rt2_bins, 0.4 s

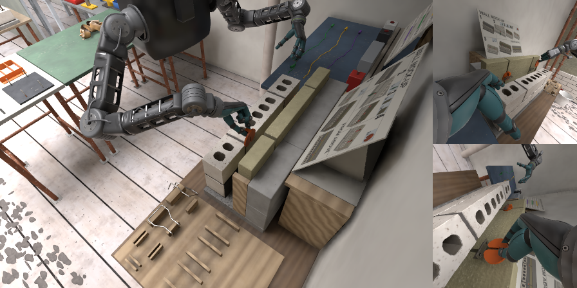R 533 -115 1045, 65 12 -75, -19 98 0, 1, tips 15 35 124, 16 57 125, 6 45 62, -10 43 56. L 323 370 1040, -14 -70 -70, -96 27 -9, 96, tips 15 12 123, 21 -106 124, 4 -106 125, -13 -107 122. Base. Camera 905 -542 1672, -50 39 -78, 67 74 -6

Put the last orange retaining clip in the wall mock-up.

0 142 139 123 128 128 128 254 128 128 128 128 128 128 128 128 128 128 128 128 128 128 128 128 128 128 0 128 128 128 128 128 128 128 128 128 128 128 128 128 128 128
